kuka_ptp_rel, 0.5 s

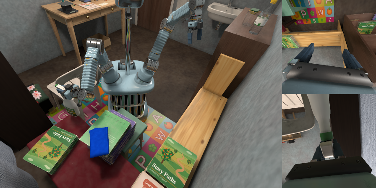R joints -29 32 -45 98 -61 99 130, 398 -454 776, -55 -79 -27, 82 -57 0, 28. L joints -4 -27 -3 74 -33 110 10, 206 452 1011, 29 17 -94, -50 87 0, 94. Torso joints 253. Camera 1108 -86 1476, -66 14 -73, 14 99 7

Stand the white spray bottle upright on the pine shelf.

R: PTP_REL {A1 -5.52, A2 -3.66, A3 0.64, A4 -0.69, A5 -4.25, A6 2.24, A7 -4.60}
R: GRIP(0.0)
L: PTP_REL {A1 -0.02, A2 -0.06, A3 -0.08, A4 0.03, A5 0.01, A6 -0.02, A7 -0.06}
